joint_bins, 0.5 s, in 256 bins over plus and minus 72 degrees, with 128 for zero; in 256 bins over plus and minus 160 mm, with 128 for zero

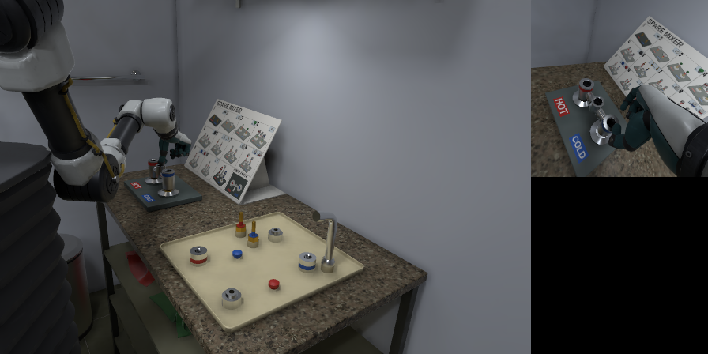R joints 23 -1 85 -5 -66 23, 594 -225 129, 13 18 -98, 94 -33 7, 17, tips 17 24 107, 17 69 108, 7 44 74, -10 40 66, -21 39 59. Torso joints 460. Base. Camera -500 -508 512, 93 -2 -36, 0 -100 5

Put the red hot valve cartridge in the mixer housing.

122 133 140 126 120 136 45 128 128 128 128 128 128 128 128 128 128 128 128 128 128 128 128 128 128 128
